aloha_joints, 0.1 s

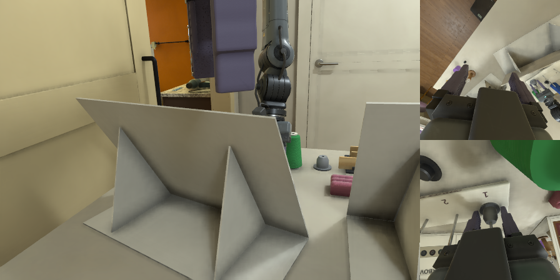R joints -13 81 -72 102 7 -2 -151, 113 -411 37, 20 32 -93, -84 54 0, 47. L joints 116 -4 -122 117 -49 9 -153, 319 -26 330, 0 0 -100, 0 -100 0, 94. Torso joints 738. Base. Camera 382 242 355, -18 -93 -31, -98 21 -6
[2.026, -0.063, -2.132, 2.045, -0.857, 0.163, -2.677, 1.00, -0.235, 1.407, -1.254, 1.780, 0.115, -0.035, -2.636, 0.50, 0.738, 0.000, 0.000, 0.000]

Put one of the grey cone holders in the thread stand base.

[2.026, -0.063, -2.132, 2.045, -0.857, 0.163, -2.677, 1.00, -0.235, 1.407, -1.254, 1.780, 0.115, -0.035, -2.636, 0.62, 0.738, 0.000, 0.000, 0.000]
